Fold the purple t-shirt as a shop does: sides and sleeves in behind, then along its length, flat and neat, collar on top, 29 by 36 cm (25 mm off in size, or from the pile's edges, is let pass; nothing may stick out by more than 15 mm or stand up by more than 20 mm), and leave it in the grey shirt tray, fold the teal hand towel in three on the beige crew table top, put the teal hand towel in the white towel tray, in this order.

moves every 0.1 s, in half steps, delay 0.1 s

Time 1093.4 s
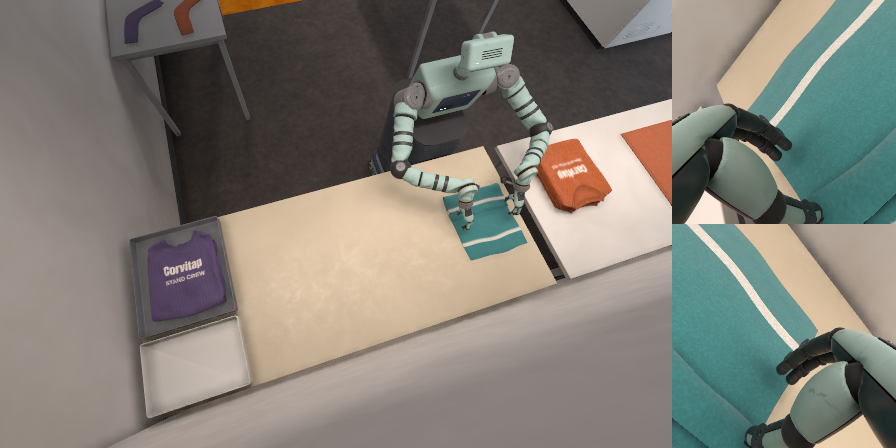C570 R661844380498600506536506407051t513507604i518571605m504571605e584806427 L719844398499600506477494597051t512493604i518429605m503429606e753809481

R505460490496500498500t500501500i500499500m500499500 L503460492493500498500i500501500m500501500
R503458492495500497500 L503456492494500500500
R503454492495500497500t500505500i500497500m500498500 L503454492494500500500t501495500i500503500m500502500
R503454492496500498500t500501500i500499500m500499500 L502454493494500500500t500499500i500501500m500501500
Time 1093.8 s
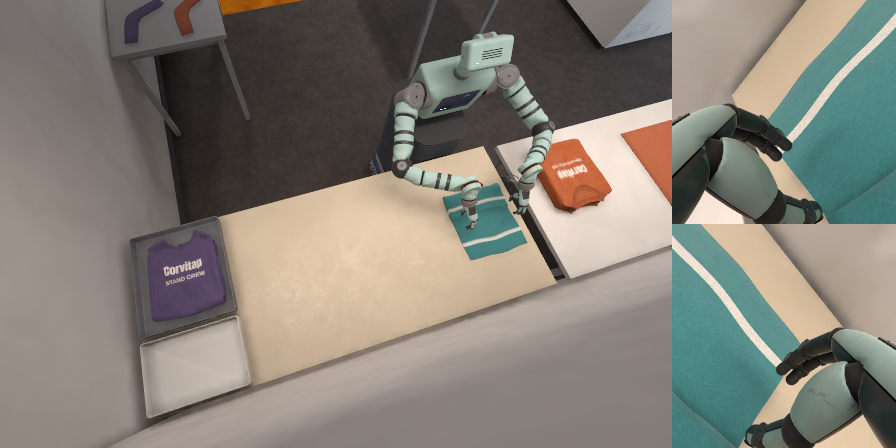C570 R662836377500600502536502407049t513508604i518570605m504571605e584802425 L720836395499600502477498597050t512492604i518430605m503429606e754805480

R500470497497500500500 L502470496
Ri500501500 L500488500499500498500i500499500
Lt500501500
hold
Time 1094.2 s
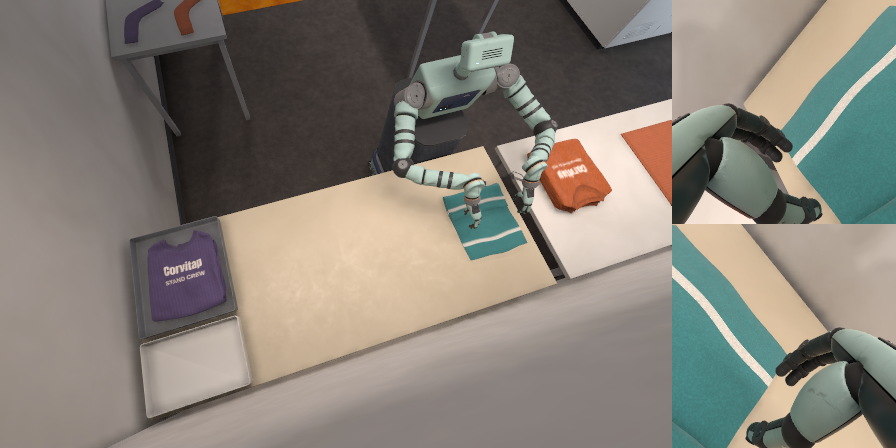C570 R662831376500600500536500407048t513509604i518570605m504570606e585801425 L720831394500600500477500597048t512491605i518430605m503430606e754804479

R500498503t500501500 L498498504t500499500m500501500
R501504510499500498500t500505500i500497500m500498500 L495504510t500495500i500503500m500502500
R501510520t500502500i500498500 L490510516497498500500t500498500i500502500m500503500
R500512524497502500500t500507500i500496500m500497500 L488512520t500494500i500504500
